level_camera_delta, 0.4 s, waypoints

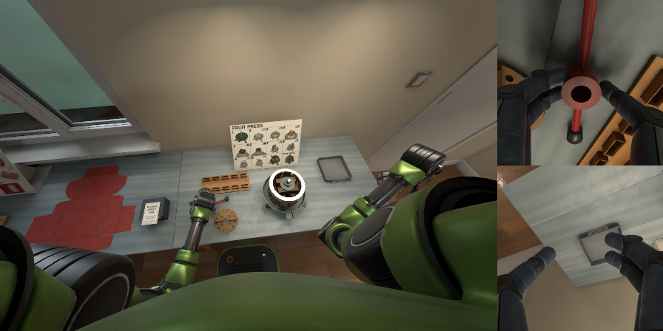R 595 636 298, 3 99 17, -98 0 17, 55, tips 0 -37 146, 12 35 147, -12 36 147. L -217 919 296, 0 100 0, -38 0 92, 35, tips 0 29 146, 12 -23 147, -12 -23 147. Base. Head -6 59. Camera 950, 0 86 51, 100 0 0

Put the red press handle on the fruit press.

R500500501500500500501t500500500i500501500m500501500 L505458502500501500482t500471488i500520492m500521491 B500500500
